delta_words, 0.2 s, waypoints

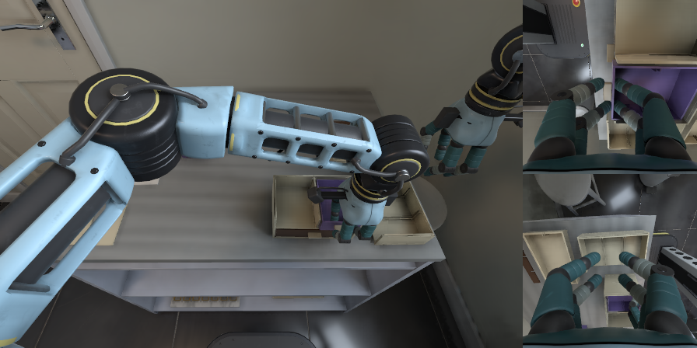R 335 369 308, -1 100 0, -4 -1 -100, 24, tips 19 -20 131, 19 20 131, -19 20 131, -19 -20 131. L 165 454 215, 0 100 0, 1 0 100, 9, tips 19 11 130, 19 -15 131, -19 -3 130, -19 11 131. Base. Head 0 53. Camera 536, 0 80 60, 100 0 0

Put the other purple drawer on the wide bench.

R right 0t500499500i500501499m500500500r500500500 L right 0 tipaway 0 close 9t500486494i500524488m500518489r500480489 B500500500
